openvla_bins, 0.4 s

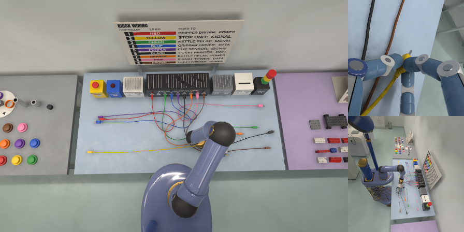R 291 213 1207, 77 40 50, 0 78 -63, 5, tips 0 -13 144, 4 2 141, -10 9 145. Base. Camera 1264, 0 -26 -97

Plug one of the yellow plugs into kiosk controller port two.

106 94 69 130 121 85 0 128 131 126 124 126 125 132 126 124 128 128 128
